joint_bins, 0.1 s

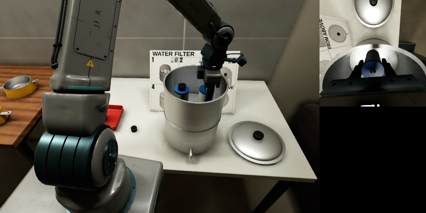R joints -5 36 -45 112 35 46 22, 464 -234 235, 0 0 -100, -99 -13 0, 53. Torso joints 577. Base. Camera -96 -194 679, 71 18 -68, 21 -98 -4

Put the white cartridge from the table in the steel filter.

129 129 129 128 128 127 127 107 128 128 128 128
